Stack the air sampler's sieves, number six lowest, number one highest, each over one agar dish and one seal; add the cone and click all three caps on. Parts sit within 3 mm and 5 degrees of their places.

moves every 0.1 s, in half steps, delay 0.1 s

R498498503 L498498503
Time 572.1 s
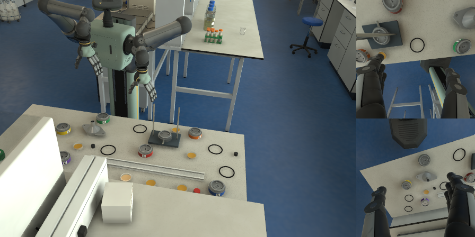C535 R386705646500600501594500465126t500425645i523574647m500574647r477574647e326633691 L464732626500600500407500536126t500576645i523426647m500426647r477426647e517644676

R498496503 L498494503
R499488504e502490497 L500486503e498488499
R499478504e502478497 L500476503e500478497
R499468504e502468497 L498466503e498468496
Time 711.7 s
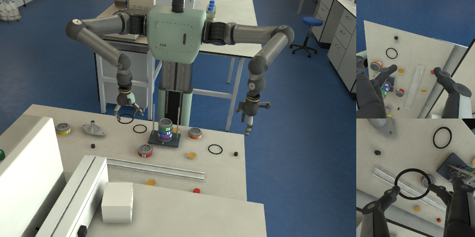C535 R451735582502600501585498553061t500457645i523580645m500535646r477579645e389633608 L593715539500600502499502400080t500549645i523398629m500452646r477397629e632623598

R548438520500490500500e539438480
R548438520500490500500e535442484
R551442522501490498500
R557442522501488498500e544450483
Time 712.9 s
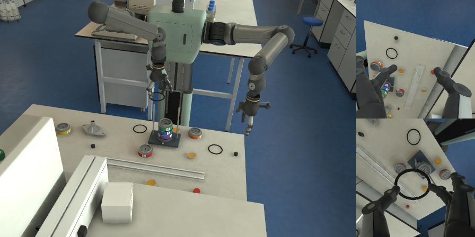C535 R491710597501600502570498571061t500457645i523580645m500535646r477579645e425610594 L593715539500600502500502400080t500549645i523398629m500452647r477397629e632623598

R547552522
R530568516e547544473
R514574508498500499500
R503578505
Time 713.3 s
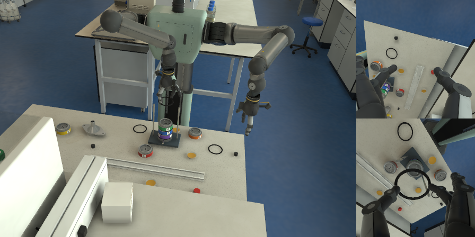C535 R501723600501600502569498572061t500457645i523580645m500535646r477579645e436620588 L593715539500600502500502400080t500549645i523398629m500452646r477397629e632623598

R499578504e514572483
R498574503
R498566503
R498556503
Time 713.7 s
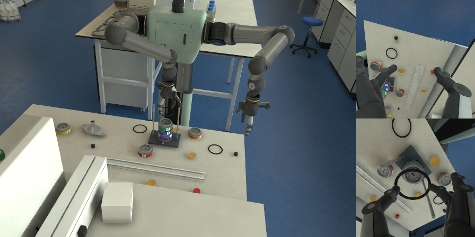C535 R501740601501600502569497572061t500457645i523580645m500535646r477579645e438634584 L593715539500600502499502400080t500549645i523398629m500452646r477397629e632623598

R498540503
R498526503
R498512503
hold
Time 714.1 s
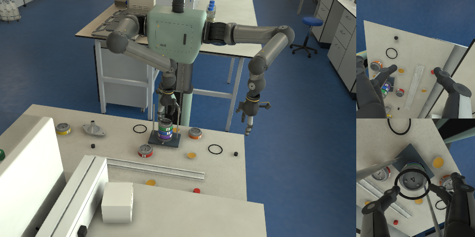C535 R501748601502600502569498572061t500457645i523580645m500535646r477579645e439639584 L593715539500600502499502400080t500549645i523398629m500452647r477397629e632623598

R498500503
hold
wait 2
R499502502
R499508502
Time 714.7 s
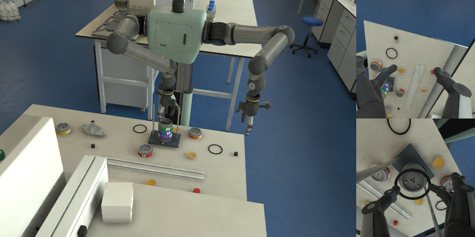C535 R501749601502600502569498572061t500457645i523580645m500535646r477579645e439639584 L593715539500600502500502400080t500549645i523398629m500452646r477397629e632623598

R498518503
R498524503
R500522503
R500516503
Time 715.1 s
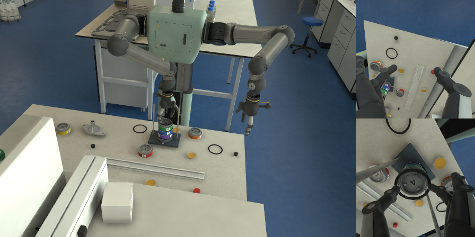C535 R501753601502600502569498572061t500457645i523580645m500535646r477579645e440643584 L593715539500600502500502400080t500549645i523398629m500452646r477397629e632623598

hold
R498500503
hold
hold
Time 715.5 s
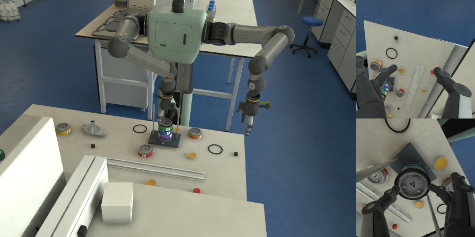C535 R501754601501600502569498572061t500456645i523580645m500535646r477579645e440643584 L593715539500600502499502400080t500549645i523398629m500452646r477397629e632623598

Ri500500499
Rt500506500i500506496m500491499r500506497
R499498502t500498500i500513492m500504500r500516490
R499494502500500500500t500494500i500518489m500513500r500517489
R500476503t500493500i500516489m500515500r500513491
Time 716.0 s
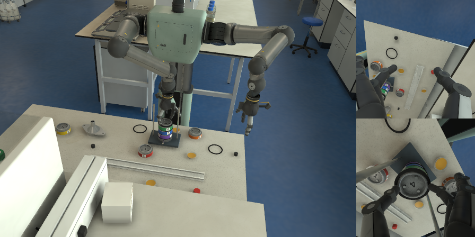C535 R501754601501600502569498572065t500455645i523591638m500538646r477591638e440643584 L593715539500600502500502400080t500549645i523398629m500452646r477397629e632623598

R500452503t500502500i500511491m500504500r500511491
R496428502t500501500m500501500e491444505
R492410501t500498500m500502500
R481404498
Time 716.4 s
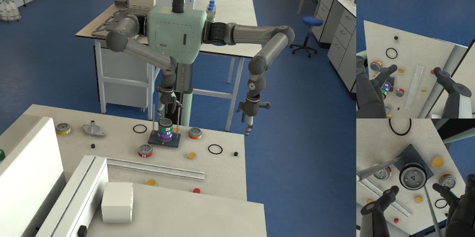C535 R501739601502600501569498572074t500453645i523602629m500545647r477602630e437632585 L593715539500600502499502400080t500549645i523398629m500452646r477397629e632623598

R465408496500498500500t500497500
R445416492500494500500m500501500
R427424489500492500500
R414436486502490501500e409448548
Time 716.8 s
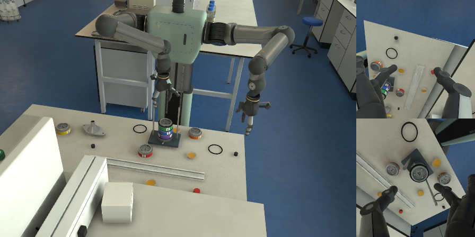C535 R490721598502600501566498575079t500451645i523602629m500548647r477602629e422618592 L593715539500600502499502400080t500549645i523398629m500452647r477397629e632623598

R408446484502490501500
R404452483500490500500
R401458483499490502500
R398464484500488503500
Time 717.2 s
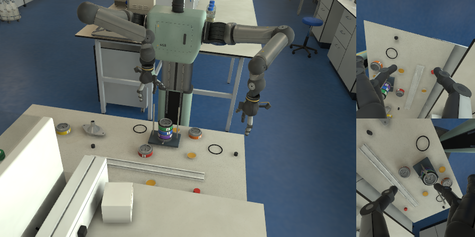C535 R469710594502600501560498580079t500451645i523602629m500548647r477602629e400611606 L593715539500600502499502400080t500549645i523398629m500452647r477397629e632623598

R397468482502488501500e422492573
R395476481500488500500e432484579
R394484483499488502500e446484575
R394492483500488503500e451502566
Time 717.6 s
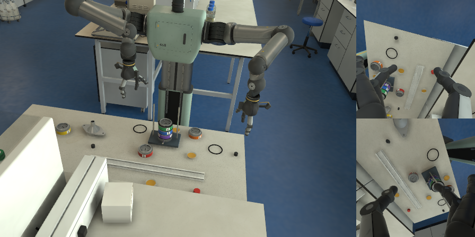C535 R446705590502600501552498585079t500451645i523602629m500548647r477602629e384609623 L593715539500600502499502400080t500549645i523398629m500452647r477397629e632623598

R392500481500490503500e454516558
R392506481499490502500e457526555
R391510480499488502500e464526548
R391514480502488501500e471524541
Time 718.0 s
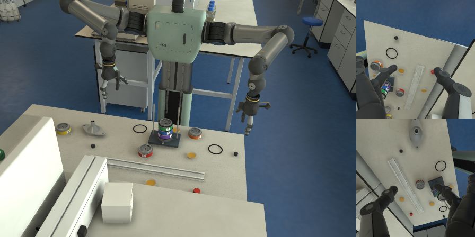C535 R423706585501600501545498589079t500451645i523602629m500548647r477602629e374614637 L593715539500600502499502400080t500549645i523398629m500452646r477397629e632623598

R394514483500490503500e478522531
R397516482499490502500e482522526
R397518482499490502500e487518520
R404520483499492502500
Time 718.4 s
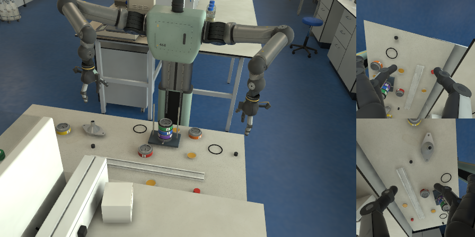C535 R400710580502600502537498593079t500451645i523602629m500548647r477602629e370619644 L593715540500600502500502400080t500549645i523398629m500452646r477397629e632623598

R416520484499494502500
R436522490500496503500
R459520493
R481512498
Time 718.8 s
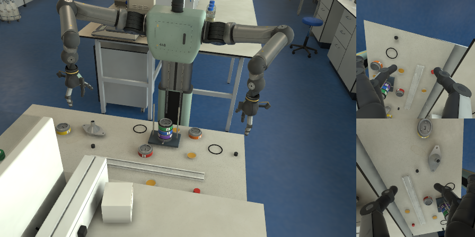C535 R384715577501600502534498594079t500451645i523602629m500548647r477602629e368622645 L593715539500600502499502400080t500549645i523398629m500452646r477397629e632623598

hold
hold
hold
hold
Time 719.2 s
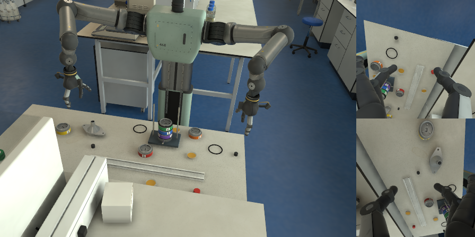C535 R384715577501600502535498594079t500451645i523602629m500548647r477602629e368622645 L593715540500600502499502400080t500549645i523398629m500452646r477397629e632623598

hold
B503499500
B513494500
B526487501
B535482501
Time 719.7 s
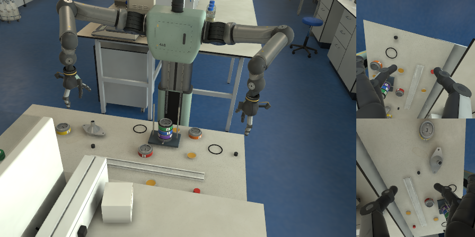C535 R383714575500600501535499594079t500451645i523602629m500548647r477602629e365622639 L592715537499600501500501400080t500549645i523398629m500452647r477397629e628623592

B536482500
B531484500
B519490500
hold
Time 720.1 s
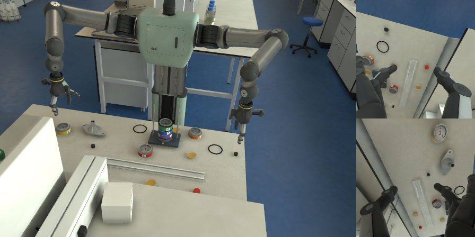C535 R371717558501600503534497594079t500451645i523602629m500548647r477602629e356622628 L580716521500600503500503400080t500549645i523398629m500452647r477397629e619623581

hold
hold
hold
hold
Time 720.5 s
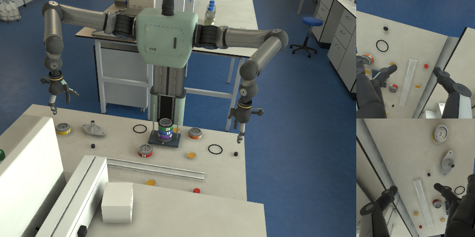C535 R373714562500600501534499594079t500451645i523602629m500548647r477602629e356622628 L582714525499600501500501400080t500549645i523398629m500452647r477397629e620623582

hold
hold
hold
hold
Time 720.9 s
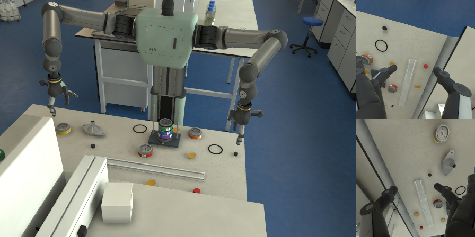C535 R371716559501600502534498594079t500451645i523602629m500548647r477602629e356622628 L580715522500600502500502400080t500549645i523398629m500452646r477397629e620623581

hold
L483512499497494500500t500498500m500503500
L459526493497488500500t500499500
L442536493498482499500t500495500i500502502m500509500r500503503
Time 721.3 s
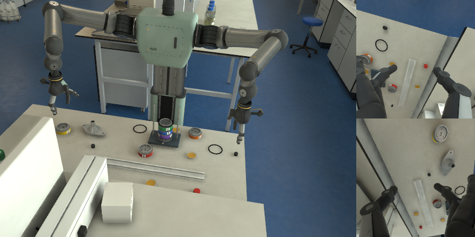C535 R372715561500600502534498594079t500451645i523602629m500548647r477602629e356622628 L578717523499600500503501400078t500549645i523398629m500453646r477397629e618624579

L429544493498478499500t500498500i500499500m500502500r500500501
L421548494498474499500t500498500i500500501m500504500
L418550494500470500500i500499499m500499500
L417552493499466502500m500499500r500499499e438518443
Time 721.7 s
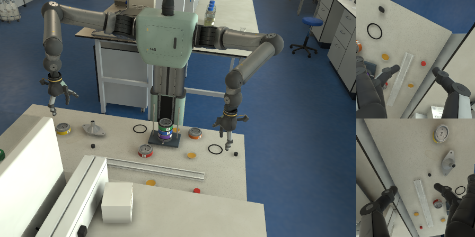C535 R372715560501600502534498594079t500451645i523602629m500548647r477602629e356622628 L562727521501600500521500402071t500546645i523397629m500458647r477398630e608627568

L418552491499466502500i500499499
L418552491500466500500i500498498
L419552492500466500500
L418552494499466502500i500497497
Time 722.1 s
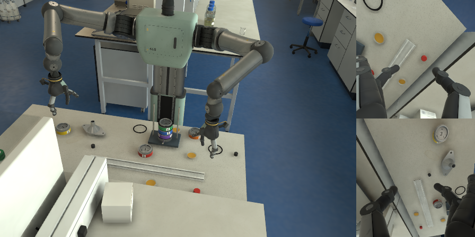C535 R372715560500600502534498594079t500451645i523602629m500548647r477602629e356622628 L544739519500600501546500411072t500546645i523400631m500457647r477399630e594633557

L421550494497466500500
L424550493498466499500
L421550494500466500500e420542470
L419550492499468502500e420542475
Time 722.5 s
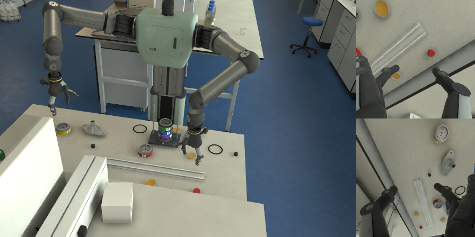C535 R372715560501600502534498594079t500451645i523602629m500548647r477602629e356622628 L526751517501600500567500426072t500546645i523400632m500457646r477399630e578642550

L418552491499468502500e418550481
L419552492500466500500e413550487
L419554492500468500500
L419554492497470500500
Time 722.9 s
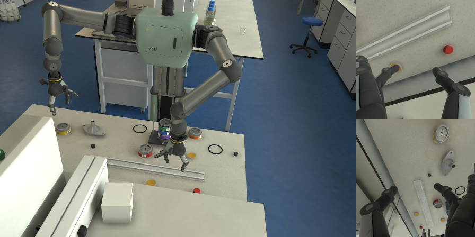C535 R372715560501600502534498594079t500451645i523602629m500548647r477602629e356622628 L507763515500600501584500446072t500546645i523400632m500457646r477399630e559653547

L421552494497472500500
L428552494499476502500
L440548496499480502500
L457540497
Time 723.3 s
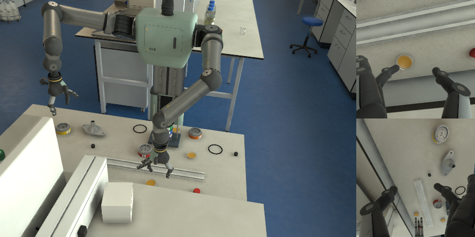C535 R372715560501600502534498594079t500451645i523602629m500548647r477602629e356622628 L490775513500600501593500463072t500546645i523400632m500457646r477399630e540664549

L473530499
L492514501
L502502501
hold
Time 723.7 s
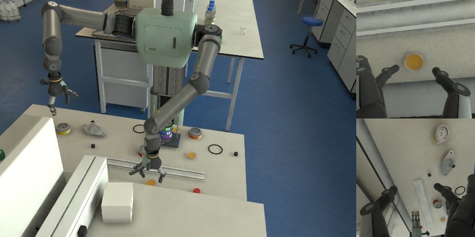C535 R372715560501600502534498594079t500451645i523602629m500548647r477602629e356622628 L484780512500600500594500466072t500546645i523400632m500457646r477399630e534668551

hold
hold
hold
L499522504
